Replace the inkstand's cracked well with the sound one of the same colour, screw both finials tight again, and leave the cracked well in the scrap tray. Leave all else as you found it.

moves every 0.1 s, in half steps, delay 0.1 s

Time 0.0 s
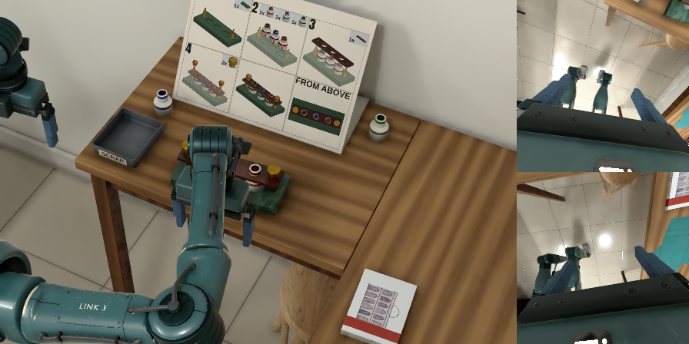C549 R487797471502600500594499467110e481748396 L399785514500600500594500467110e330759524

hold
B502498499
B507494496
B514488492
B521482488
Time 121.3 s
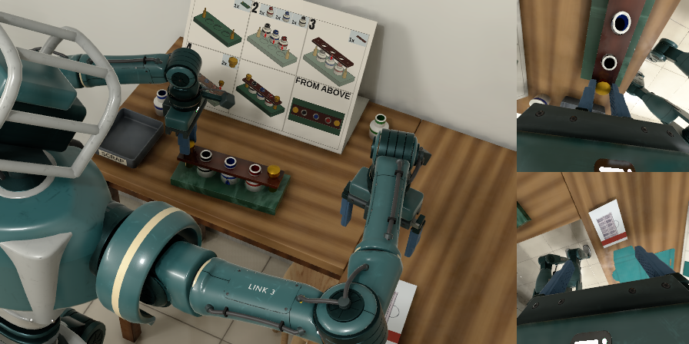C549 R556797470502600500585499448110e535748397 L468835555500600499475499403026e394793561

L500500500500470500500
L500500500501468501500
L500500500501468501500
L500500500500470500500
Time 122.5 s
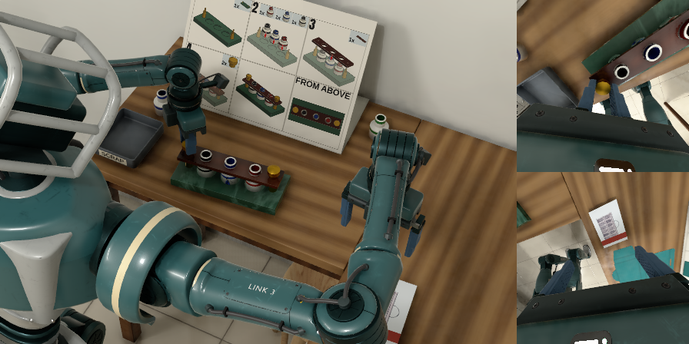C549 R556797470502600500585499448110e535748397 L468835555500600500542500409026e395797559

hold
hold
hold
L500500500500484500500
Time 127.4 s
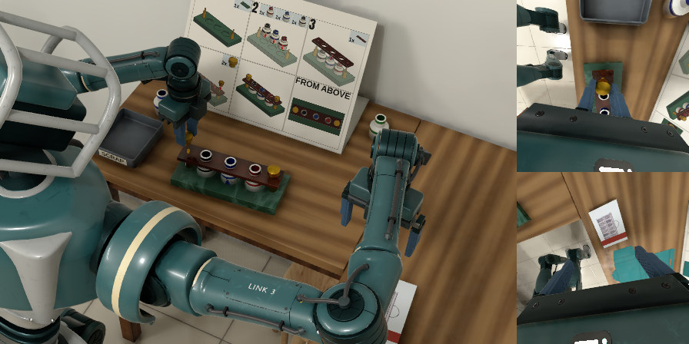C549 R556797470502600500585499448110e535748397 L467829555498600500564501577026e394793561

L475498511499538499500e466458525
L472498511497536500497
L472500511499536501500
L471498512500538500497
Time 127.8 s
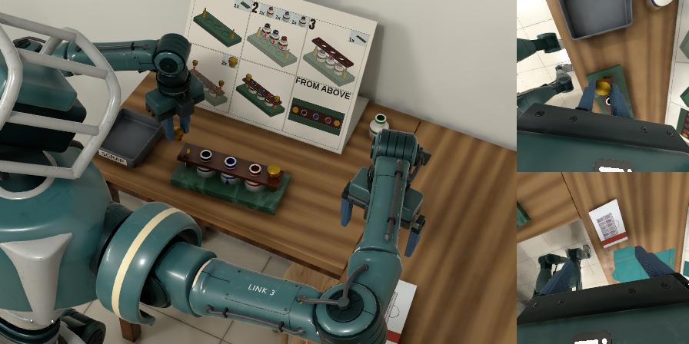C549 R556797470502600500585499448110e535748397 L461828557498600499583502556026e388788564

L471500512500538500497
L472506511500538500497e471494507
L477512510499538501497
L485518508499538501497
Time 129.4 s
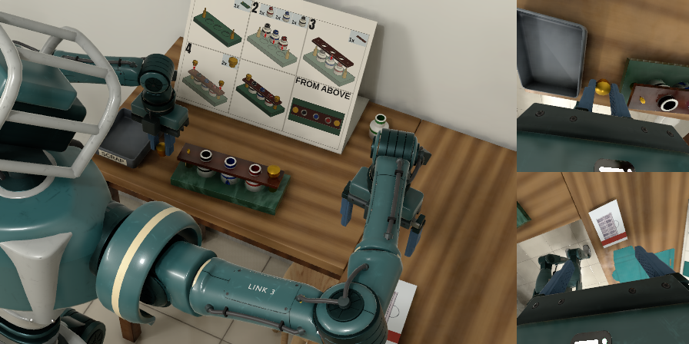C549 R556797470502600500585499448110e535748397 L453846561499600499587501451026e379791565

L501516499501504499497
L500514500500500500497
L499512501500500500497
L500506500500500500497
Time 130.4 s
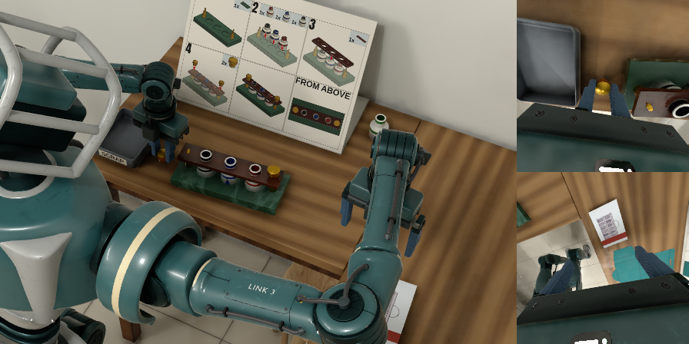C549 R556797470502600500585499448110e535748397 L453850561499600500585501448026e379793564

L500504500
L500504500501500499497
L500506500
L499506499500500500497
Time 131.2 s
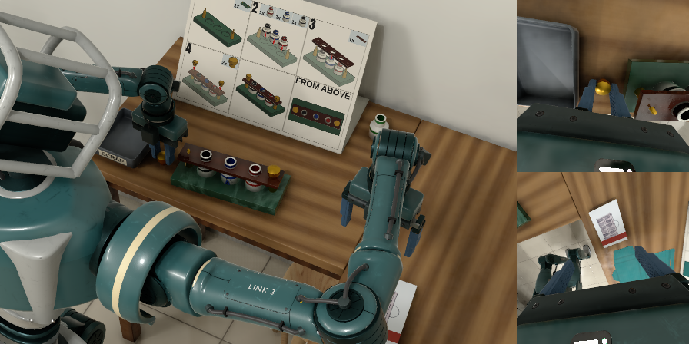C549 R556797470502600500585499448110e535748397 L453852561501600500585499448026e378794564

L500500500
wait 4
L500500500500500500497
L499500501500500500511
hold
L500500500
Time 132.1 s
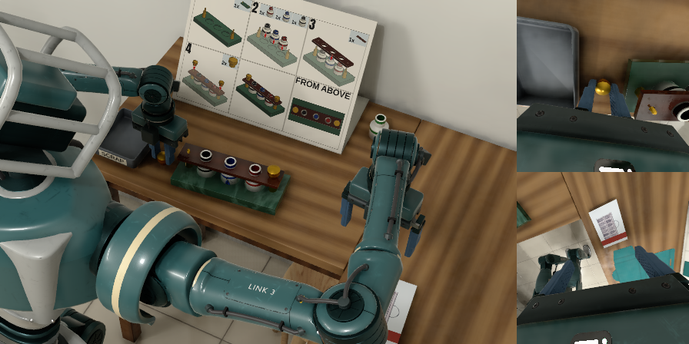C549 R556797470502600500585499448110e535748397 L453852561501600500585500448035e378794564

hold
hold
hold
L500496500
L500478500
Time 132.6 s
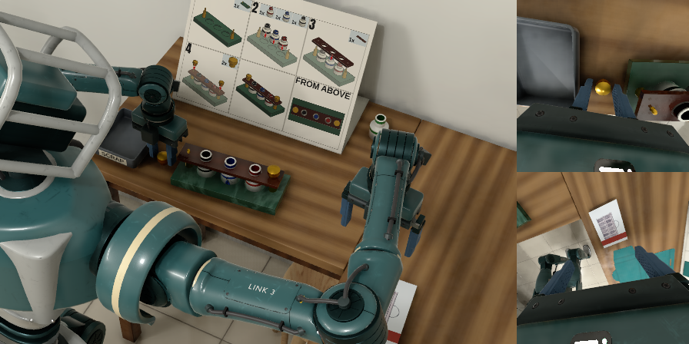C549 R556797470502600500585499448110e535748397 L453852561501600500585500448037e378794564

L500456500
L499436499
L496426498
L491422502
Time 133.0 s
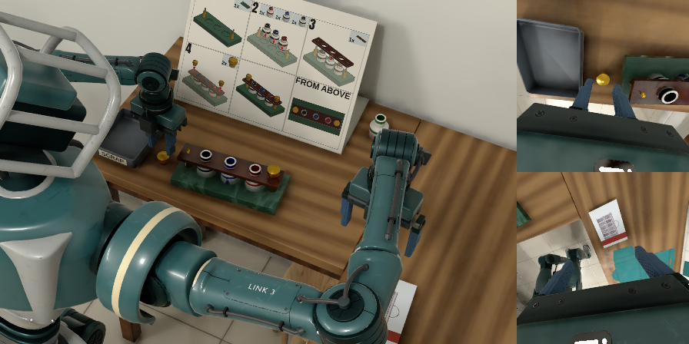C549 R556797470502600500585499448110e535748397 L453839560501600500585500448037e378789565

L486426505
L484438506
L484456506
L490476504
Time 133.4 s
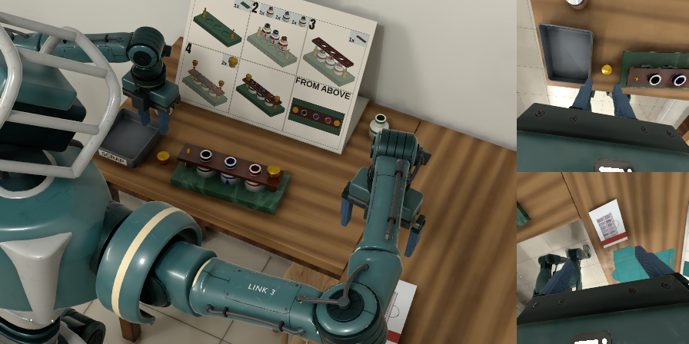C549 R556797470502600500585499448110e535748397 L450826562501600500585500448037e376784567

L496492501500500503500
hold
hold
hold
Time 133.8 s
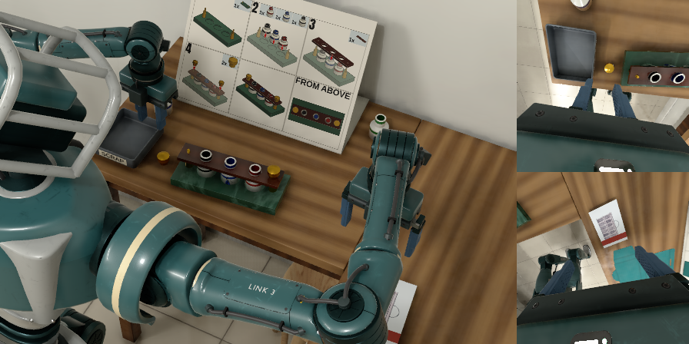C549 R556797470502600500585499448110e535748397 L449825562500600500585501448037e376783567

hold
R501504499501502501500
R502508496503504503500
R502514493504508507500e501520492
R500518494505508509500
R500522497506510510500
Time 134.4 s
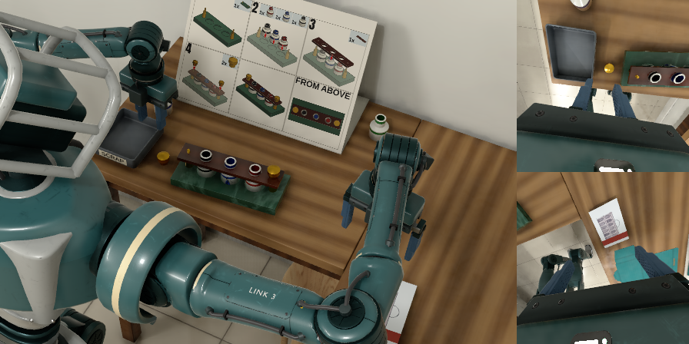C549 R557800469498600502583503444110e535752395 L449825562500600500585501448037e376783567

R499526499506510510500e503536492
R496532504506510513500
R491536511508510515500e506548498
R486538518509508516500e508562503
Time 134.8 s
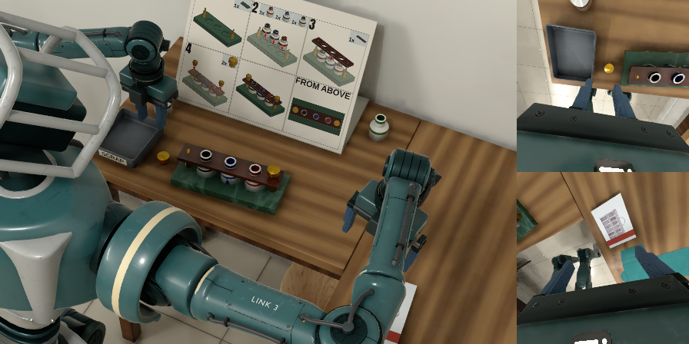C549 R556806469489599508578513439110e536761394 L449825562500600500585501448037e376783567

R480538529509506519500e509562513 Le499496501
R474540537507504520500e511560522
R469538549507500517500e514558533
R461536559506496516500e514556543
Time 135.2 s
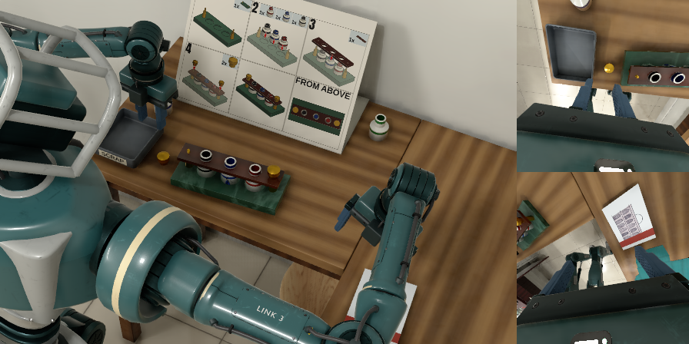C549 R551814476476596514573527437110e538774399 L449825562500600500585501448037e376782567

R455528569505494514500e516550555
R450522576502492514500e517540565
R447516582502490511500e515532575
R444508584501488507500e515522580
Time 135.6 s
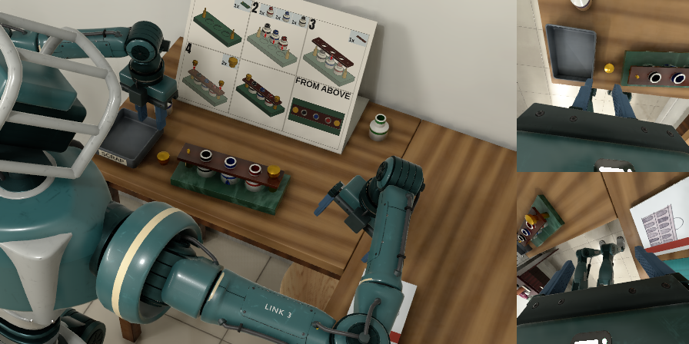C549 R541820491465592515573537442110e542784413 L449825562500600500585501448037e376782567

R442504583498488504500e513510584
R442498583496490498500e510500590
R444490582495492494500e506486591
R447488579495492491500e503476591
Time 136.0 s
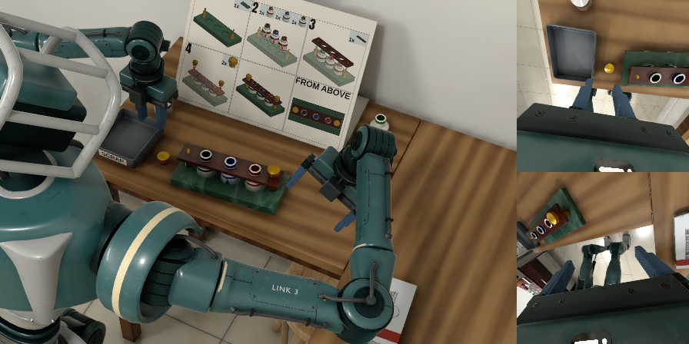C549 R529820509463592510577536447110e544784432 L449825562500600501585501448037e376782567

R452486572494494487500e500466585
R458482564495496483500e495460579
R464478556496496480500e491454572
R471480549496498480500e489448566
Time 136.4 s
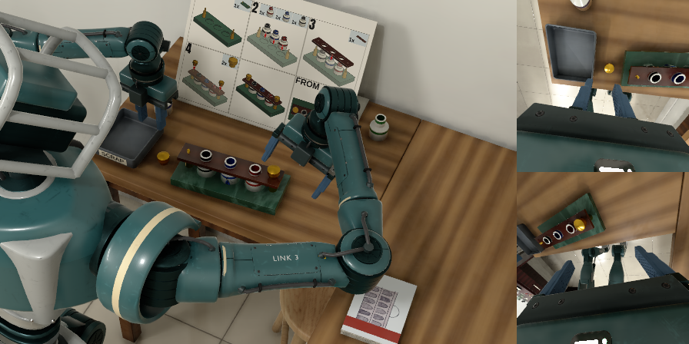C549 R519817524473596504582526449110e543775450 L449825562500600500585501448037e376782567

R477482544494500478500e487450557
R484480536497500479500e483452550 Le500500500
R487478530498500480500e483452541
R493482525500500482500
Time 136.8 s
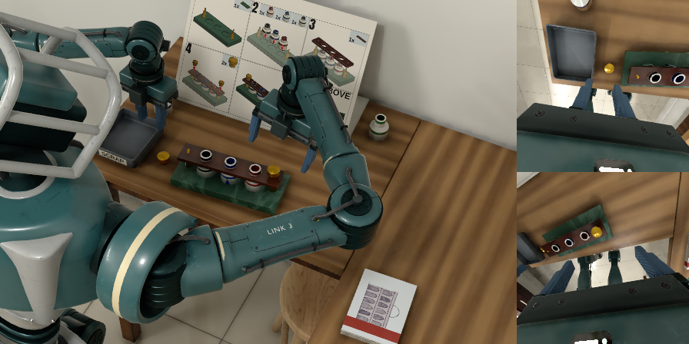C549 R514812534490599500586509449110e540765461 L449825562500600500585501448037e376783567

R496484520498502483500e486466526
R499486514498502486500
R499490511499500490500e491476514
R501496507500500494500
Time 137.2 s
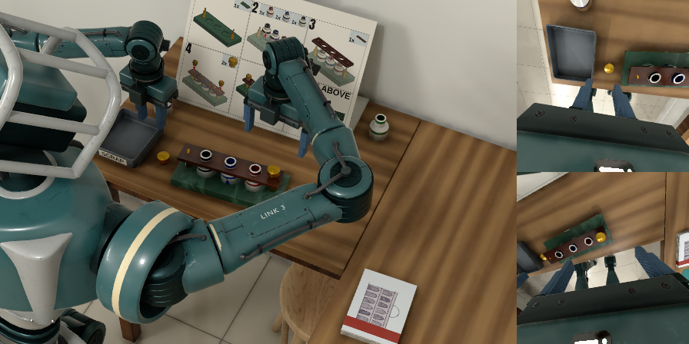C549 R514809537501600499586499448110e537759466 L449825562500600500585501448037e376783567

hold
hold
R499508501500500500488
R499518501500500500476
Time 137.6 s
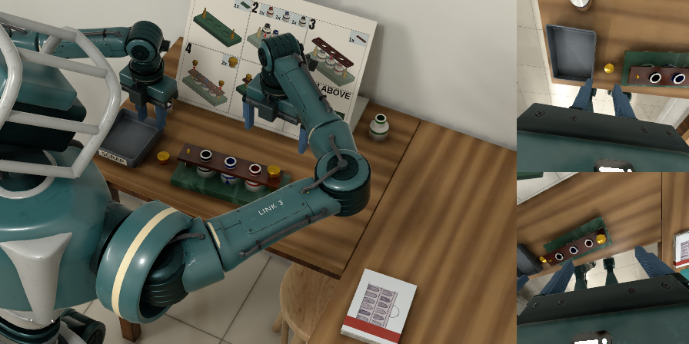C549 R514809537502600500585498448110e537758466 L449825562500600500585501448037e376782567

R497528503
R498534504500500500477
R498540504
R500540503500500500483
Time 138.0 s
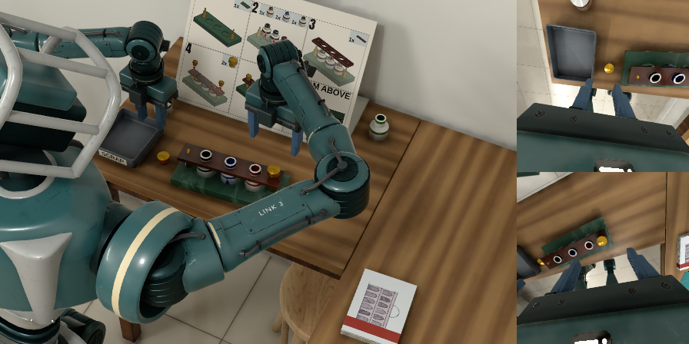C549 R513815538502600499585498448074e537762467 L449825562500600500585501448037e376782567

R500542503
R500542503500500500485
R500540503
R501536501501500499484
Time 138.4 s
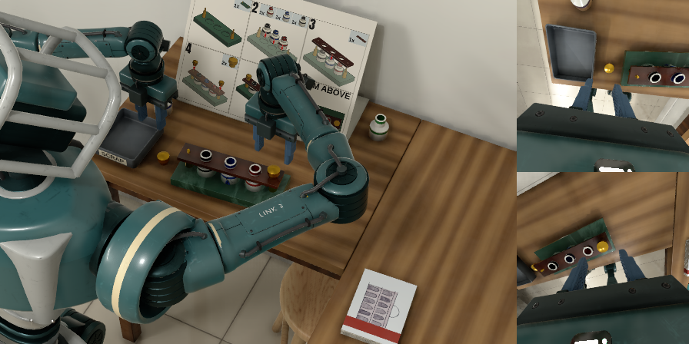C549 R513824539502600499585498448050e537766468 L449825562500600500585501448037e376782567

R500530500e500506500
R500522500
R500512500
hold
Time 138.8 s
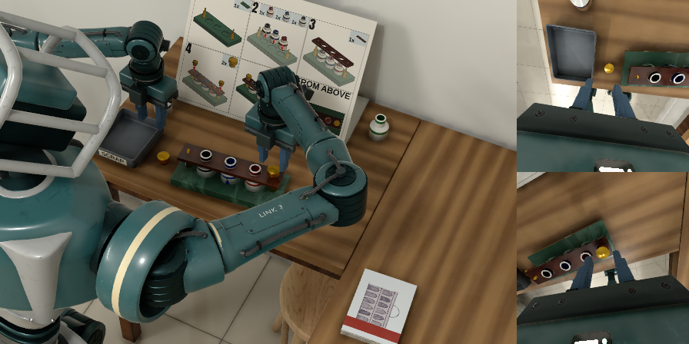C549 R513830539502600500585498448037e537767468 L449825562500600500585501448037e376782567

hold
R500500500
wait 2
R500504500
R500510500500500500503
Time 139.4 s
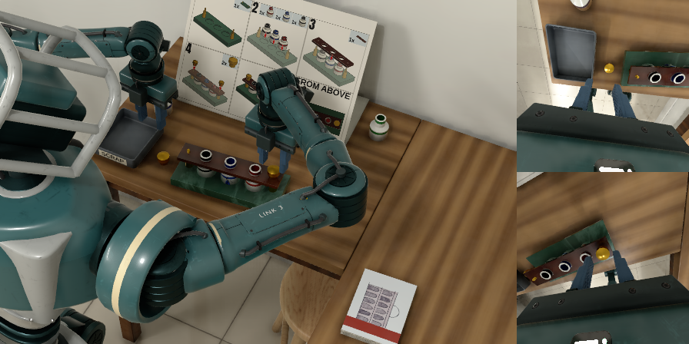C549 R513831539502600500585498448037e537768468 L449825562500600500585501448037e376782567

R501514501
R501516501500500500494
R501518501
R501518501
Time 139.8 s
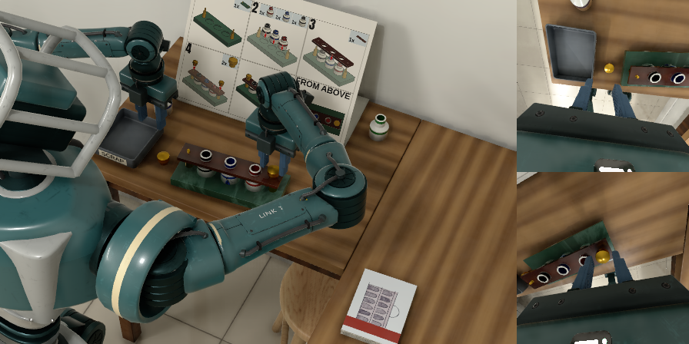C549 R514834539502600500585498448034e537769468 L449825562500600500585501448037e376782567

R501514501
R500510500
R500506500
hold
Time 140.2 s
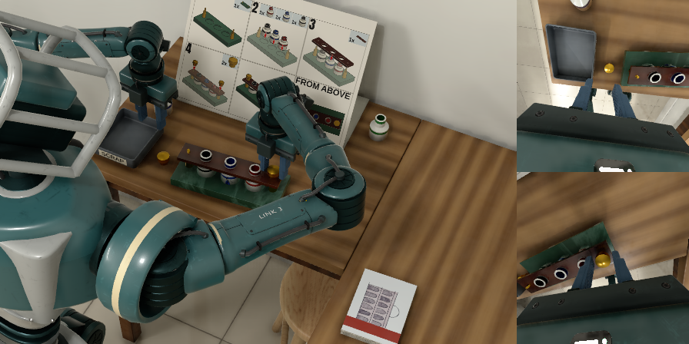C549 R514836539502600500585498448034e536771468 L449825562500600500585501448037e376782567

hold
R500500500501500501493
hold
hold
hold
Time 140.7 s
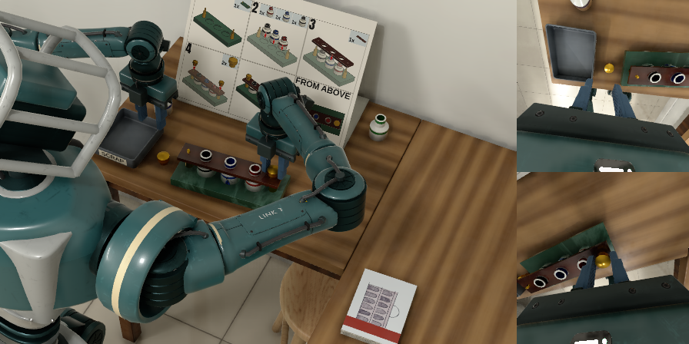C549 R514836539502600501585499448027e537771468 L449825562500600500585501448037e376782567

R500500500500500500495
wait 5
R500500500499500499505
hold
hold
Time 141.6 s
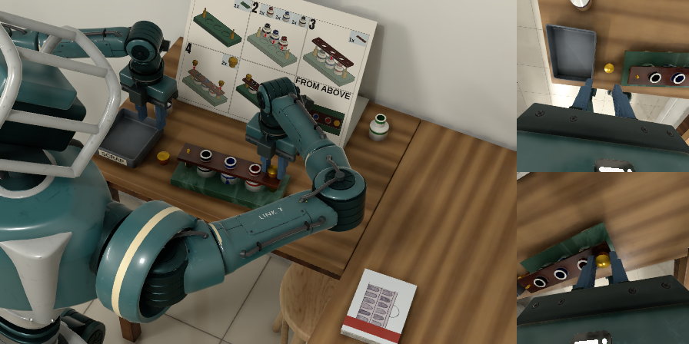C549 R514836539502600500585499448026e536771468 L449825562500600500585501448037e376782567

R500500500500500500500
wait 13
R500500500500494500500
R500500500500480500500
R500500500500472500500
R500500500500468500500
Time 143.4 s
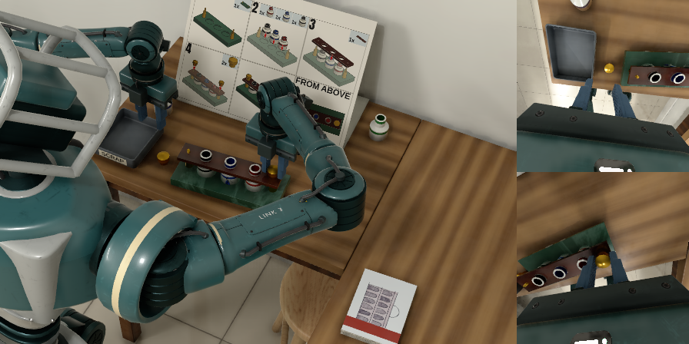C549 R514836539502600500590499456026e536771468 L449825562500600500585501448037e376782567

R501500499500468500500
R501500499500468500500
R501500499500470500500
R500500500500470500500
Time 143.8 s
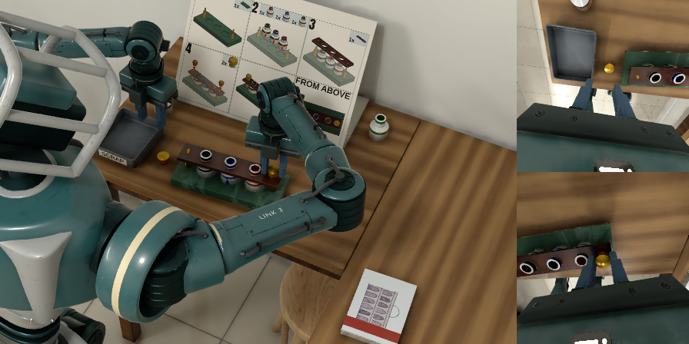C549 R514836540502600501598499478026e537771468 L449825562500600500585501448037e376782567

R500500500500468500500
R500500500500468500500
R500500500500470500500
R501500499500470500500
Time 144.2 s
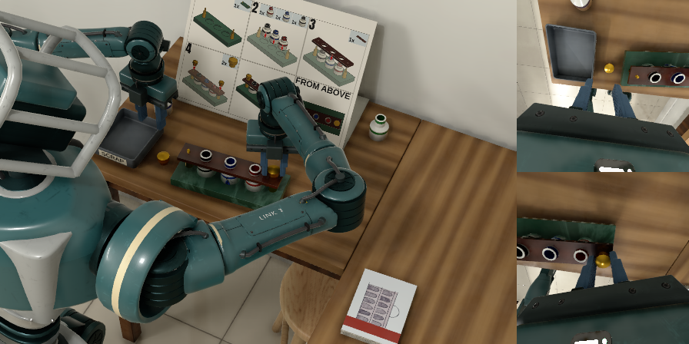C549 R513836540501600501600499501026e537772468 L449825562500600500585501448037e376782567

R501500499500468500500
R501500499500468500500
R500500500500470500500
R500500500500470500500
